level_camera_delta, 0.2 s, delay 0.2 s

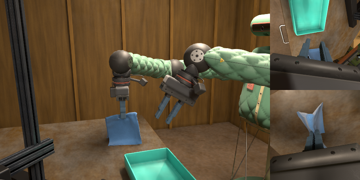R -54 300 878, 0 100 0, 8 0 -100, 3. L 83 248 697, -50 86 -4, -86 -50 -7, 28. Camera 1240, -1 22 97, 100 2 0

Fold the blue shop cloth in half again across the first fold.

R502488481500500500497 L500500500
